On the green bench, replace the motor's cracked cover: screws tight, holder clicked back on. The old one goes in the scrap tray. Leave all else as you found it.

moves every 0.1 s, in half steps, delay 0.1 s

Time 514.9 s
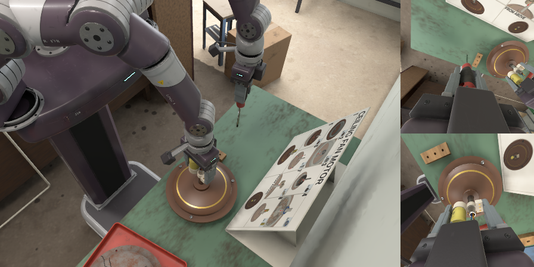C553 R498686357499600500568500427068e460571360 L528657401500600500454500411033e491543420

R497510499
R496512501
R496516501
R497520499
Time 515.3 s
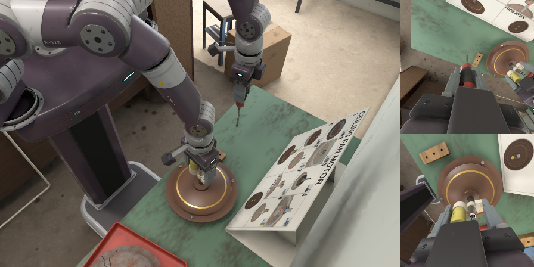C553 R498687357500600499568500426068e461571360 L528656402500600500454500411033e492543420

R496522498
hold
R494520499
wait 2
R494516499
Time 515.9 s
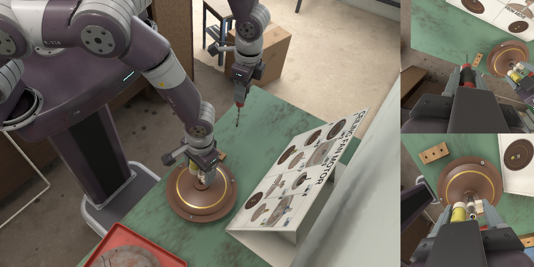C553 R498687357500600500568500427068e461572360 L528656402500600500454500411033e492543420

R494512499
R494506499
R494504499
R496500501
hold
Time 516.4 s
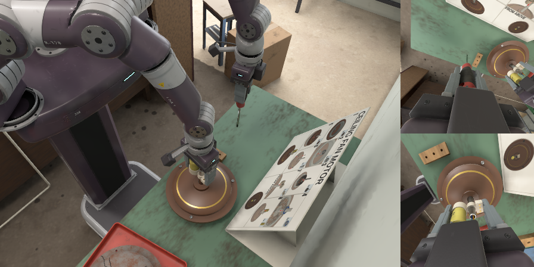C553 R498687357500600500568500427068e460571360 L529657401500600500454500411033e491543420

R496498501
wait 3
R496496501
hold
hold
R496494501
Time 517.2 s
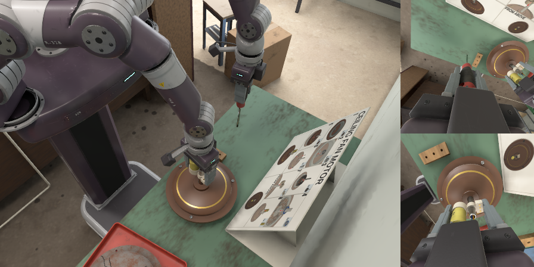C553 R498687357500600500568500427068e460571360 L529657401500600500454500411033e491543420

hold
R497494499
hold
hold
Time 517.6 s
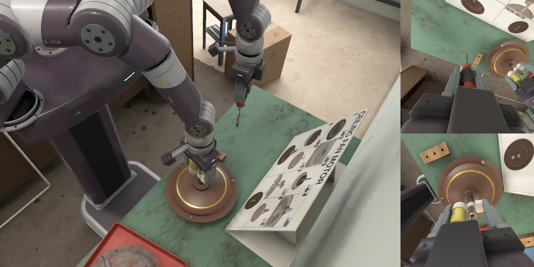C553 R498687357499600500568500427068e460571360 L528657401500600500454500411033e491543420

R497498499
R497496499
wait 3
R497498499
R497496499
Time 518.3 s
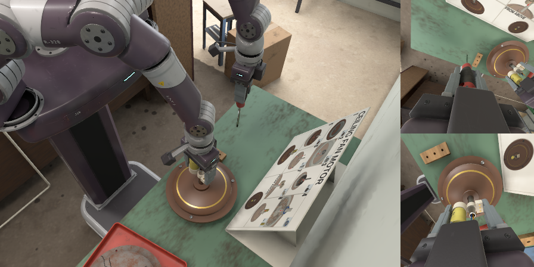C553 R498686357499600500568500427068e460571360 L528657401500600500454500411033e491543420

hold
R496498501
hold
hold
